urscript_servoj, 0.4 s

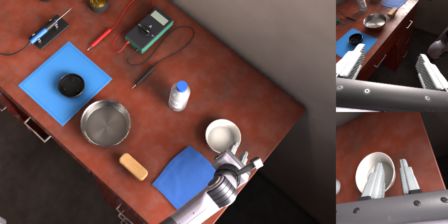R joints -2 28 60 88 -144 64 -5, 330 -730 78, 64 -43 -63, -70 -67 -25, 29. L joints 44 29 -26 98 -76 90 -66, 425 88 255, -18 -87 -46, -92 31 -22, 94. Torso joints 380. Camera 40 -419 1238, 34 -9 -94, -6 -100 7
servoj([-0.0318, 0.4855, 1.0526, 1.5378, -2.5194, 1.1206, -0.0916]) # right
rq_move(175) # right
servoj([0.7686, 0.5090, -0.4514, 1.7097, -1.3206, 1.5669, -1.1450]) # left
rq_move(0) # left
set_torso([0.380])

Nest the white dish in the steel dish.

servoj([-0.0046, 0.5008, 1.0268, 1.4643, -2.5235, 1.0738, -0.1104]) # right
